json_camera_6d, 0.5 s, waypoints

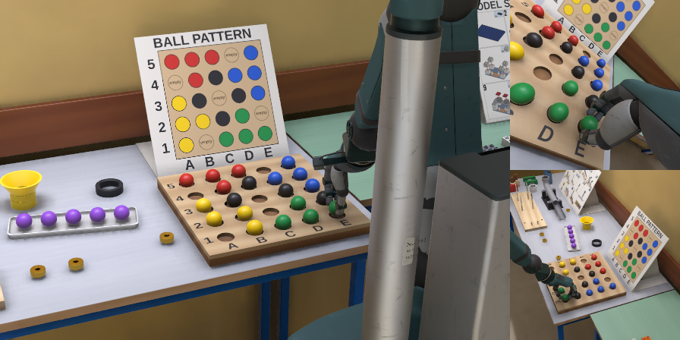R 153 64 1588, -2 89 46, -17 -45 87, 24, tips 15 28 125, 23 67 125, 7 67 126. Base. Camera 1570, 1 -90 -44
{"arm": {"position": [0.153, 0.064, 1.588], "rotation": [-0.985, 0.064, -0.158, -0.169, -0.455, 0.874], "gripper": 0.024, "thumb": [0.015, 0.028, 0.125], "index": [0.023, 0.067, 0.125], "middle": [0.007, 0.067, 0.126]}, "base": [0.000, 0.000, 0.000]}

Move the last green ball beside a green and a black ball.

{"arm": {"position": [0.155, 0.070, 1.592], "rotation": [-0.985, 0.067, -0.156, -0.170, -0.455, 0.874], "gripper": 0.009, "thumb": [0.015, 0.032, 0.124], "index": [0.023, 0.065, 0.125], "middle": [0.006, 0.065, 0.125]}, "base": [0.000, 0.000, 0.000]}
